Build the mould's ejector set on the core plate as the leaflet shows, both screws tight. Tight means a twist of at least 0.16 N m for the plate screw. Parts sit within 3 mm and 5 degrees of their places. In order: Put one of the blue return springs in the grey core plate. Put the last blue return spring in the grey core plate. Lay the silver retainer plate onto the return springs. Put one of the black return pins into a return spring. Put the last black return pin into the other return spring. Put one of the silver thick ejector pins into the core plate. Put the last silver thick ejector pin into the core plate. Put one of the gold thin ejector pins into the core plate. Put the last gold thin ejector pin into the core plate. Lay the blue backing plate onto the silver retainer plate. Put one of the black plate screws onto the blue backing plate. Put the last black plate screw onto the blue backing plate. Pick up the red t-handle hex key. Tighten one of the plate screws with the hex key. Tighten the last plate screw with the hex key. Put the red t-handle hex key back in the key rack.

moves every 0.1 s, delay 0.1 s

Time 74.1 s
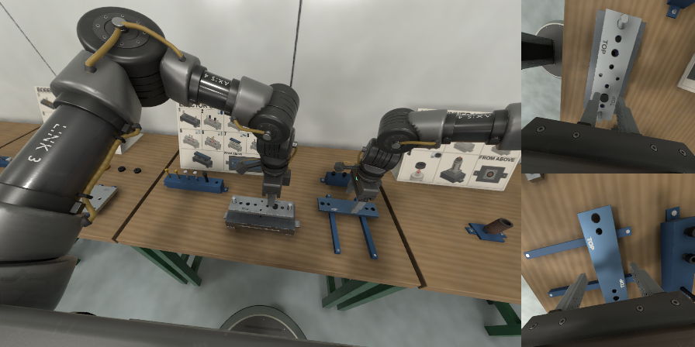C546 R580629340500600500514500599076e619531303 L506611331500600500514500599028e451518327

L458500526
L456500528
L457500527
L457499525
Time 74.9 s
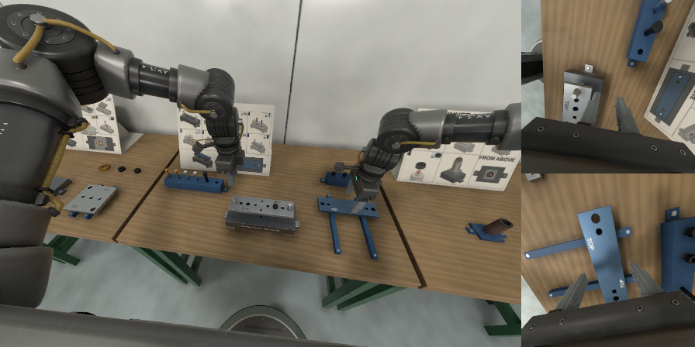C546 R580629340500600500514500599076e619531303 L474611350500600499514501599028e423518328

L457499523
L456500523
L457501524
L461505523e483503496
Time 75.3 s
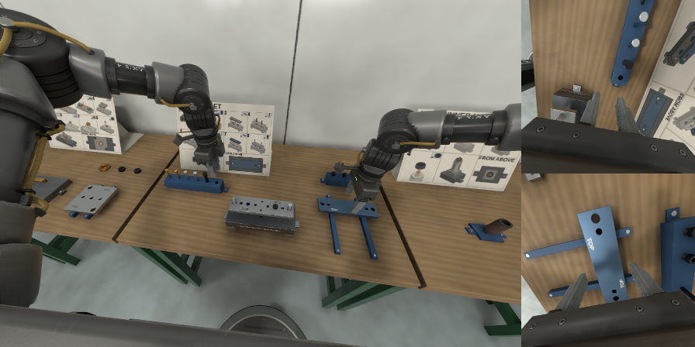C546 R580630340500600500514500599076e619531303 L457611360500600499514501599028e412518326

L467509521
L479515514e491513502
L489519508
L496517503e495518504
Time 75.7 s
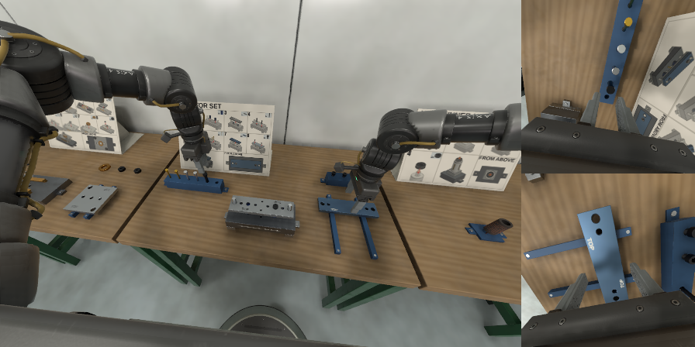C546 R580630340500600500514500599076e619531303 L446615367500600499514501599028e407521325

L498512502
L500510501
L500510500
L500511499
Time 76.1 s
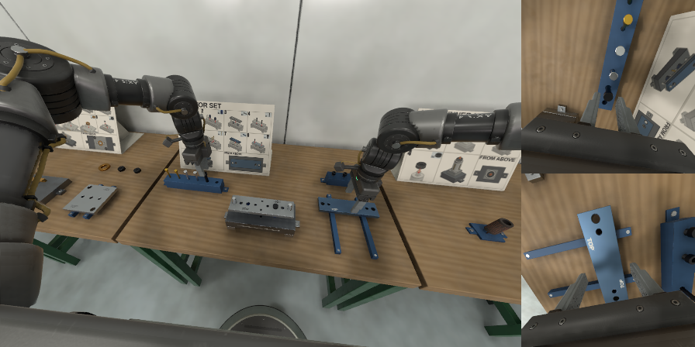C546 R580629340500600500514500599076e619531303 L445620368500600500514500599028e406526326

L499511500
L500509500
L500506500
L501503500
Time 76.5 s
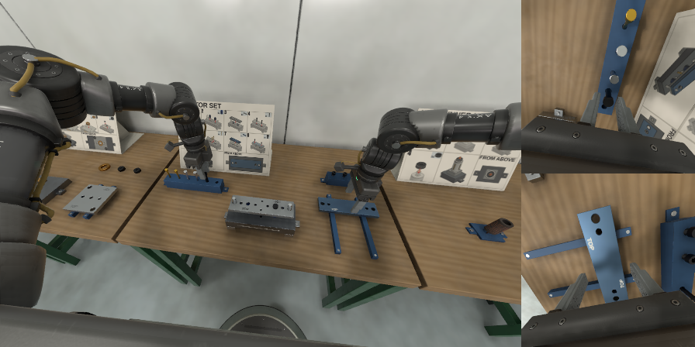C546 R580629340500600500514500599076e619531303 L445624368500600500514500599028e406529327

hold
hold
L500500500500500500497
hold
hold
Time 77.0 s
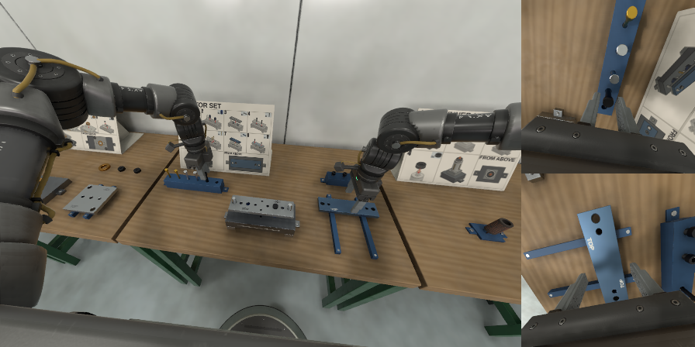C546 R580629340500600500514500599076e619531303 L445625368500600500514500599028e406529327

L500500500500500500497
hold
L500500500500500500497
hold
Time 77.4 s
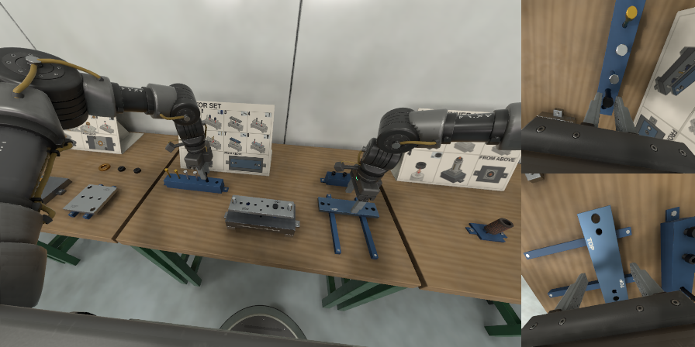C546 R580629340500600500514500599076e619531303 L445625368500600500514500599022e406530328

L500500499500500500497
hold
L499500500500500500497
hold
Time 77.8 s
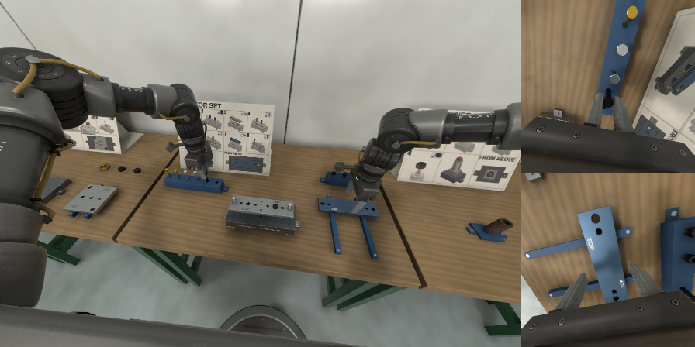C546 R580629340500600500514500599076e619531303 L445625368500600500514500599018e406530327

L500500500
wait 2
L500496500
L500492500
L500485500
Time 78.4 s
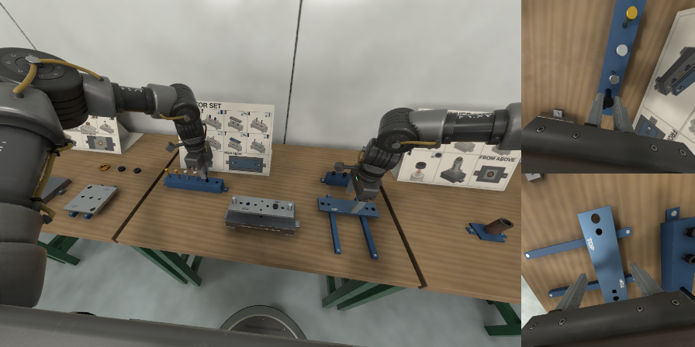C546 R580629340500600500514500599076e619531303 L445625368500600500514500599017e406529327

L500478499
L500469499
L500461499
L503455497e501471490
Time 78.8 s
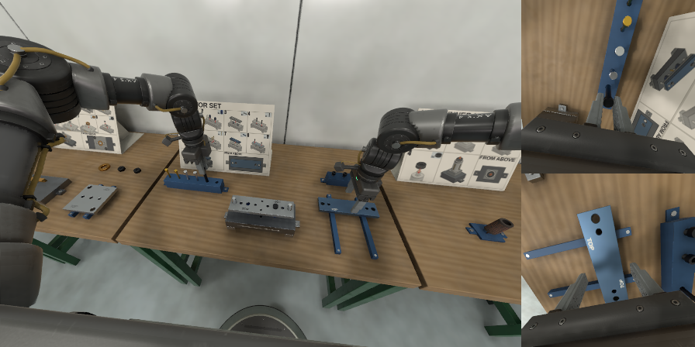C546 R580629340500600500514500599076e619531303 L445617367500600500514500599017e405525326

L507453495
L515458489
L522466482
L531476475500500500500e510480493
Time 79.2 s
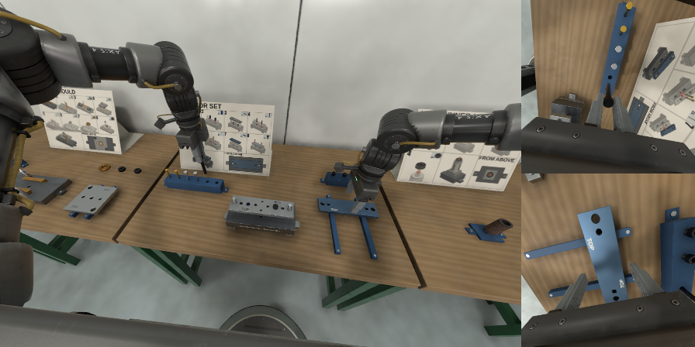C546 R580630340500600500514500599076e619531303 L447600366500600500514500599017e406515322

L535486470e515479493
L538494468
L538498468e518490499
L538500468
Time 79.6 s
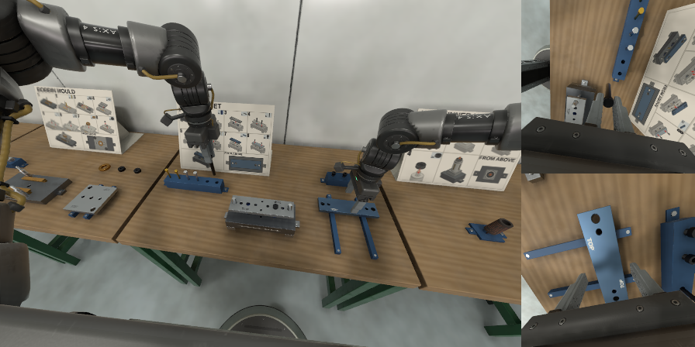C546 R580630340500600500514500599076e619531303 L460593355500600500514500599017e412507320

L538501468
L537500468
L537500469
L535502470e526497502
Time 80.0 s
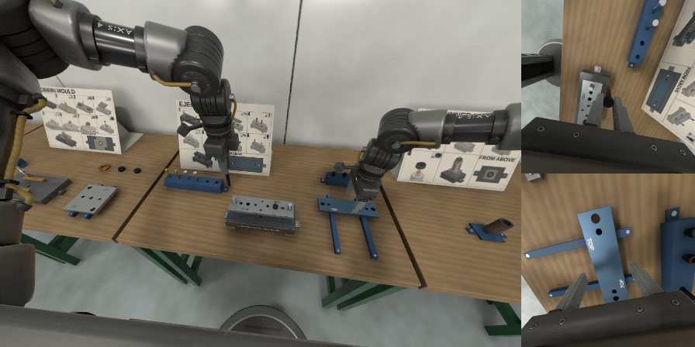C546 R580629340500600500514500599076e619531303 L475593342500600500514500599017e420505321

L532506474
L524512481
L514517488
L505515494
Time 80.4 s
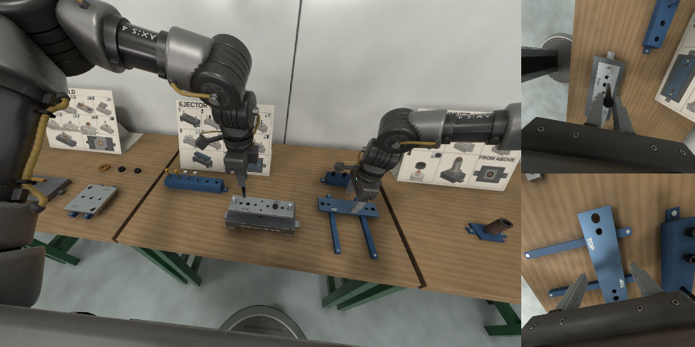C546 R580629340500600500514500599076e619531303 L487596332500600500514500599017e430506322

L501510498
L499505500
hold
hold
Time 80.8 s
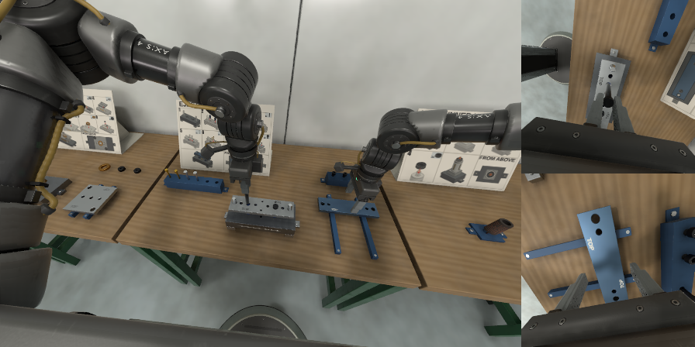C546 R580629340500600500514500599076e619531303 L489600331500600500514500599017e431509324

hold
L500499500
L500500500
L501501500
L501504500
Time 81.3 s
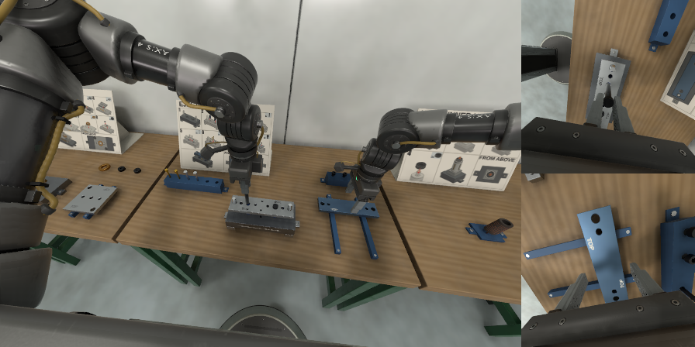C546 R580629340500600500514500599076e619531303 L489601331500600500514500599017e431509324

L501505499
L501506499
L500506499
L500506500
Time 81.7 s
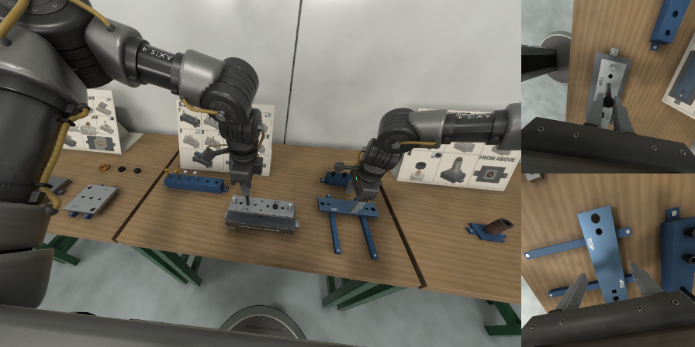C546 R580629340500600500514500599076e619531303 L489602331500600500514500599017e432510325

L499505500
L499505500
L499506500
L499507500
